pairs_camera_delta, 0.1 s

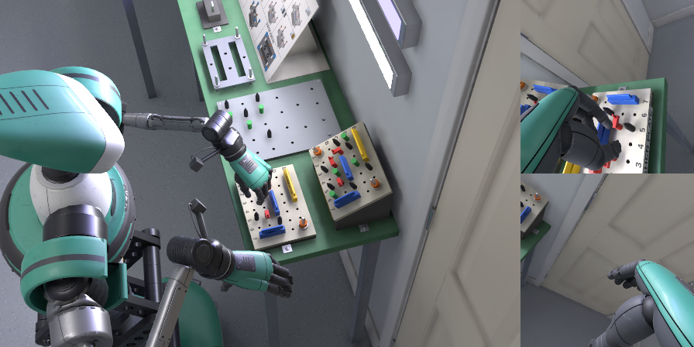R -10 211 1430, 5 54 84, 99 -14 4, 96, tips 15 -12 123, 21 106 124, 4 106 125, -13 107 122, -28 104 102. L -17 60 1846, 7 56 82, -77 -49 41, 9, tips 15 -29 125, 16 -65 126, 6 -42 71, -10 -41 63, -21 -39 58. Base. Camera 1652, -4 -54 -84

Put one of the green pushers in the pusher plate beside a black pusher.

R: position x=-1 y=-1 z=+0 rotation rx=-0.1 ry=+0.0 rz=+0.0 thumb thumb_x=+0 thumb_y=+0 thumb_z=+0 | L: position x=-13 y=-49 z=+30 rotation rx=-0.4 ry=-3.8 rz=-5.7 grip=+1 thumb thumb_x=+0 thumb_y=+0 thumb_z=+0 index index_x=+0 index_y=-1 index_z=+0 middle middle_x=+0 middle_y=-1 middle_z=+2 ring ring_x=+0 ring_y=+0 ring_z=+1 little little_x=+0 little_y=+0 little_z=+1 | base forward=+0 left=+0 turn_left=+0.0
